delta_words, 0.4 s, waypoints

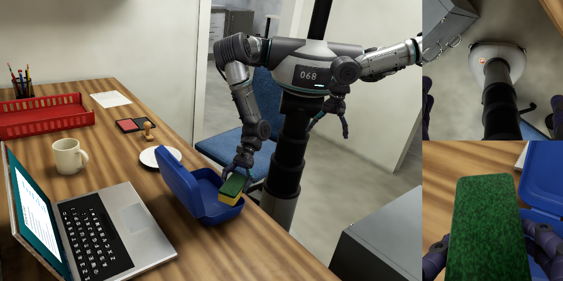R 95 484 647, -35 64 -68, -89 1 46, 44, tips 0 -31 96, 8 24 97, -8 24 97. L 347 354 747, 0 100 0, -98 0 20, 83, tips 0 50 96, 8 -49 97, -8 -49 97. Camera 1341, 4 48 88, 100 -7 0

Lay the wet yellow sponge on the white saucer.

R left 7 up 4 away 25 tipaway 0 close 15t500506500i500496499m500496500 L left 1
